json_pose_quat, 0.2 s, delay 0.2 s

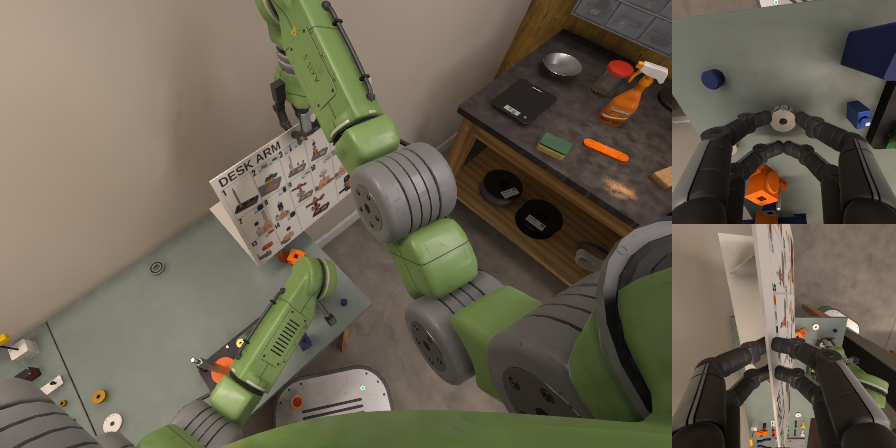R 581 -41 385, 0 1 -100, -85 -53 0, 0, tips 18 -19 143, 18 -7 139, -18 -6 140, -18 -18 143. L 356 8 24, 15 8 -98, -40 92 1, 23, tips 18 18 146, 18 -21 146, -18 -6 141, -18 6 141. Base. Camera 99 -12 862, 48 -9 -87, -19 -98 0
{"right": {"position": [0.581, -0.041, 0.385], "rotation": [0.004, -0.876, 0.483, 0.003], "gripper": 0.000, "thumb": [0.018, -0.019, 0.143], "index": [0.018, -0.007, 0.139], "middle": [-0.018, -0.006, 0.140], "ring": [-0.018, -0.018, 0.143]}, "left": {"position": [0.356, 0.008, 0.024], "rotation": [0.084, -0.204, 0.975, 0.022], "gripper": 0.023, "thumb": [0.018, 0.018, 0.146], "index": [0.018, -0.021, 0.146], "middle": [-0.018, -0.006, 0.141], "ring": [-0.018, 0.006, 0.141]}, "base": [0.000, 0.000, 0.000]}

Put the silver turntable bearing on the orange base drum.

{"right": {"position": [0.581, -0.041, 0.386], "rotation": [0.004, -0.876, 0.483, 0.002], "thumb": [0.018, 0.001, 0.133], "index": [0.019, -0.030, 0.121], "middle": [-0.017, -0.032, 0.119], "ring": [-0.017, 0.017, 0.123]}, "left": {"position": [0.355, 0.008, 0.017], "gripper": 0.008, "thumb": [0.018, 0.005, 0.141], "index": [0.018, -0.001, 0.138], "middle": [-0.018, 0.000, 0.139], "ring": [-0.018, 0.000, 0.139]}}
